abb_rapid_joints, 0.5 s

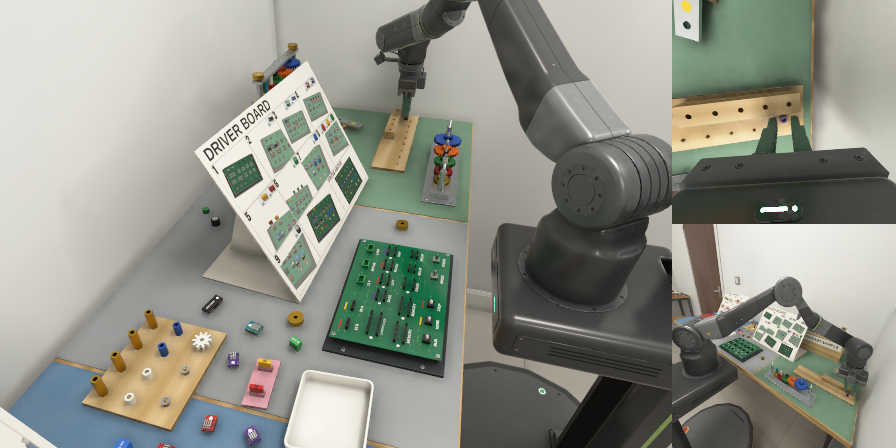R joints 54 68 47 -5 59 -52, 415 -628 840, 0 -14 -99, 1 -99 14, 19. Torso joints 460. Camera 305 602 1372, 20 -76 -62, -97 -26 1
MoveAbsJ [53.9,67.6,46.5,-5.3,59.5,-51.8], vmax, fine, tool0;
g_MoveTo 19.0;
Set_torso [460.1];

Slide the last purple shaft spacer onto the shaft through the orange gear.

MoveAbsJ [54.0,68.8,46.1,-5.4,58.6,-51.8], vmax, fine, tool0;
